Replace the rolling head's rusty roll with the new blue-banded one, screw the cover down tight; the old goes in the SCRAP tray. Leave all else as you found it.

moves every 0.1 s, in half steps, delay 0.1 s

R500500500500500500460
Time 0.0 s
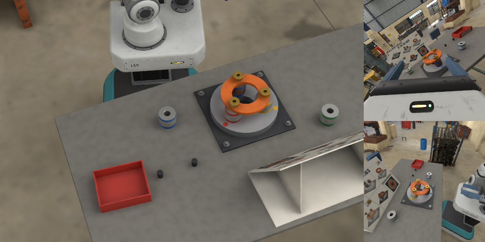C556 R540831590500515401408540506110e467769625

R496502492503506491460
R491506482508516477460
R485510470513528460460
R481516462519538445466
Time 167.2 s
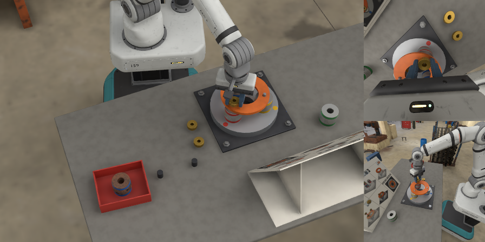C556 R531869513500600500402500522030e481779584

R499498502500508500500
R499498502500548500500
R499500502500588500500
R499500502500608500500
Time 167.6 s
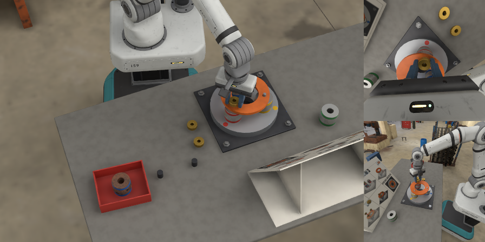C556 R531869513500600500415500552030e481779584

R499500502500614500500
R499500502501614498500
R499500502501614498500
R499500502500614500500
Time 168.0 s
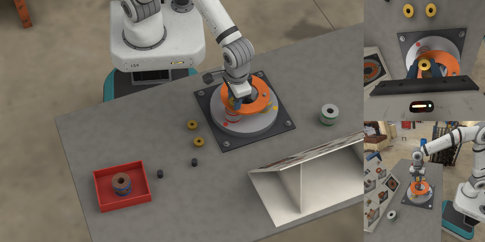C556 R531869513500600500482500598030e481779584

R499500502500614500500
R499500502500614500500
R499500502500614500500
R499500502500614500500
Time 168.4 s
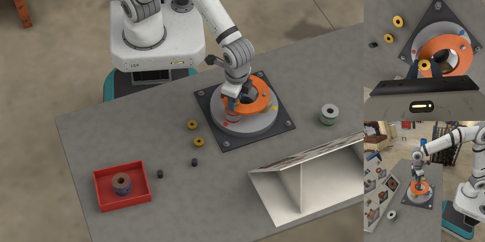C556 R531869513500600500569500572030e481779584

R499500502500612500500
R499500502500612500500
R499500504500614500500
R499500504500614500500
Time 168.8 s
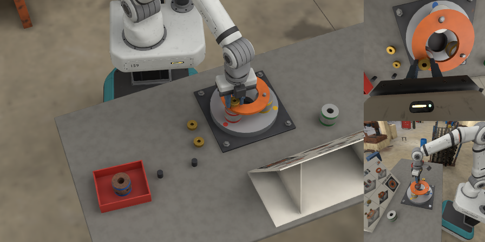C556 R531869513500600500600500508030e481779584

R499500502500614500500
R501500503499614497500
R501500503498614499500
R501500503500612500500
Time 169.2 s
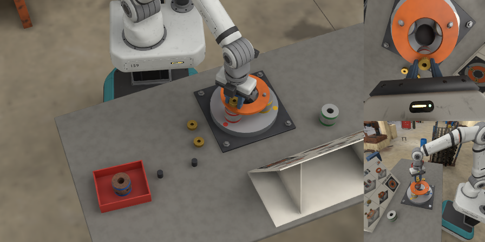C556 R531869513499600500572500431030e481779584

R501500503501612498500
R501500503499614497500
R501500503499614497500
R501500503500614500500
